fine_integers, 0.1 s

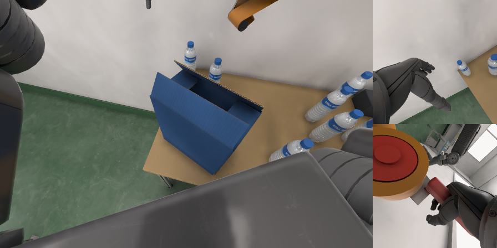R 498 -327 648, 93 -35 -13, 34 94 -8, 0, tips 9 16 104, 17 32 89, 4 24 67, -7 21 69, -16 27 73. L 657 -87 441, 0 0 -100, -91 42 0, 81, tips 12 10 103, 18 -90 104, 4 -90 105, -10 -90 102, -23 -87 86. Base. Head -17 60. Camera 118 -23 632, 48 -14 -87, -29 -96 0
49845,-32685,64790,2418,16957,-3298,0,911,1601,10415,1669,3172,8907,393,2415,6698,-725,2127,6884,-1647,2710,7279,65727,-8653,44112,-16870,26501,37,8060,1242,1014,10326,1804,-8960,10401,361,-8971,10538,-1047,-9006,10212,-2326,-8731,8604,0,0,0,-2969,10453

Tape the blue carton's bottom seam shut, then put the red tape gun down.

49831,-32773,64824,2418,17008,-3299,59,836,2075,10462,1654,2736,8587,373,2502,6554,-705,1974,6567,-1294,2396,6683,65752,-8741,44117,-16872,26501,30,8039,1246,1017,10325,1801,-8956,10403,363,-8989,10536,-1044,-9002,10215,-2355,-8832,8523,-204,848,-151,-2945,10447
